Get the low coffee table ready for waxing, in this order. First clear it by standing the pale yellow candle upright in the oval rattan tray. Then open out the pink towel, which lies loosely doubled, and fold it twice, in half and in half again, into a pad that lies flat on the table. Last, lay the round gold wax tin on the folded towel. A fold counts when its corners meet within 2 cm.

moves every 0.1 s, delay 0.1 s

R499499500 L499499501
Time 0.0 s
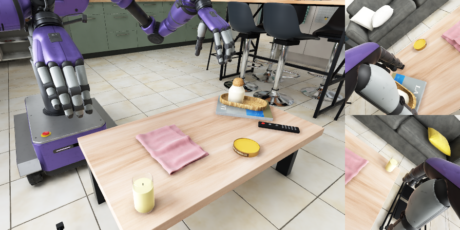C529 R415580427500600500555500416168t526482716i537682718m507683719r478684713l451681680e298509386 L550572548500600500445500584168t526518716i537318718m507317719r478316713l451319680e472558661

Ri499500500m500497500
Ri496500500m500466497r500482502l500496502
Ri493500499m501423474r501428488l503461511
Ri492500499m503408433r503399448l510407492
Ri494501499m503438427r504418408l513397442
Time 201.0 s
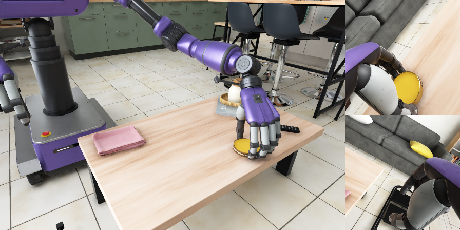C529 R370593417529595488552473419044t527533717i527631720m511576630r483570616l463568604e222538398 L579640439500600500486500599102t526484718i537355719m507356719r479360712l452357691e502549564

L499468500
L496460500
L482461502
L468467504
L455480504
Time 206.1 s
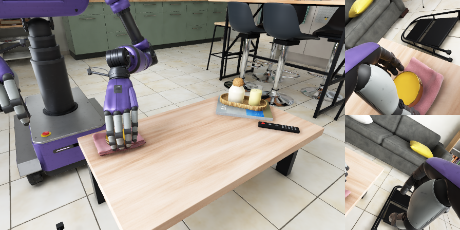C529 R370593417529595488552473419044t527533717i527631720m511576630r483570616l463568604e222538398 L439635452500600500486500599134t526498718i537338720m507338719r478339713l452336688e458587603

L500497501t500494500i500503500r500503500l500502501
L500493501t500498500m500503500r500503500l500503501
L500486500t500501500r500503500
L499477500t500507500i500496500m500497500r500493500l500494498e508497487
L499469501
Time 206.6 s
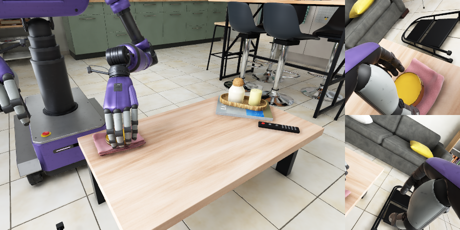C529 R370593417529595488552473419044t527533717i527631720m511576630r483570616l463568604e222538398 L439632452500600499486501599123t526492718i537342720m507342719r479345713l452342690e458587603

L503463507500499500500i500497500l500495498
L508459517499498500500
L514460528497497499500
L519467538496496499500
L522474544496496499500
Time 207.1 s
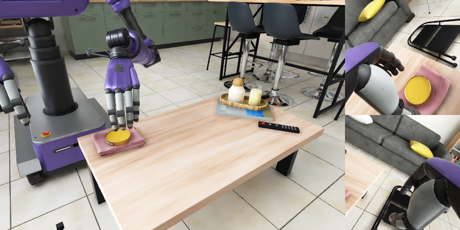C529 R370593417529595488552473419044t527533717i527631720m511576630r483570616l463568604e222538398 L442613458501600495483505598133t526498718i537338720m507338719r478337713l452338689e463584606

L523477546496495499500
L523478546496495499500
L522479546497495498500
L521483540498495498500
L514490525
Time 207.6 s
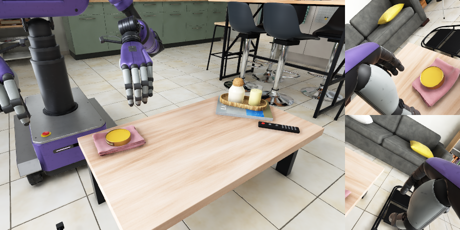C529 R370593417529595488552474419044t527533717i527631720m511576630r483570616l463568604e222538398 L455599481503599483475517595133t526498718i537338720m507338719r478337713l453338689e468574638

L506498510502499499500
hold
L500501500
hold
hold
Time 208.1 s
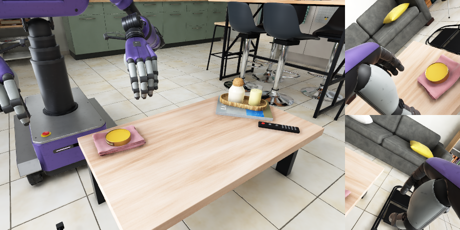C529 R370593418529595488552473419044t527533717i527631720m511576630r483570616l463568604e222538398 L458597487504598483472518594133t526498718i537338720m507338719r478337713l453338689e468570646

hold
hold
L500500501
hold
L500500501
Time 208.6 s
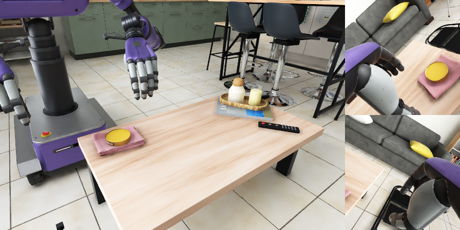C529 R370593418529595488552473419044t527533717i527631720m511576630r483570616l463568604e222538398 L458597487505598483472517595133t526498718i537338720m507338719r478337713l453338689e469570645

hold
hold
hold
hold
hold
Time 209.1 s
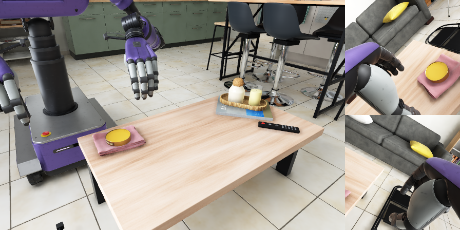C529 R370593417529595488552473419044t527533717i527631720m511576630r483570616l463568604e222538398 L458597487505599483472517595133t526498718i537338720m507338719r478337713l453338689e469570646

done
